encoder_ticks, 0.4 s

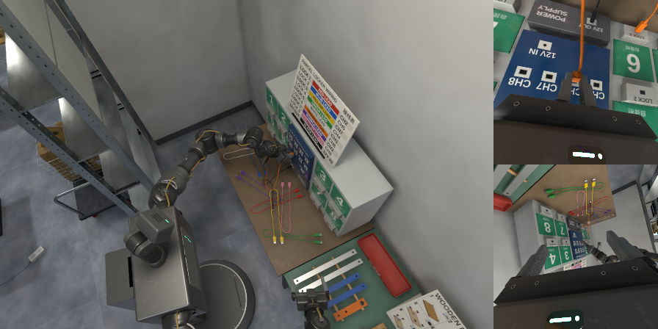R joints 78 56 -82 109 -40 16 70, 541 -171 319, 18 80 -57, -98 22 0, 110. L joints 61 53 -52 88 -62 -40 109, 681 452 256, 66 12 -74, -16 99 2, 15. Torso joints 845. Base. Camera 378 -339 1643, 5 50 -86, 96 -26 -10
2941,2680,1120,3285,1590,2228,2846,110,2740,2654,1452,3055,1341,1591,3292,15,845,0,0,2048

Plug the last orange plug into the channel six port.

2941,2678,1120,3283,1590,2229,2846,110,2744,2646,1450,3032,1350,1596,3274,0,845,0,0,2048
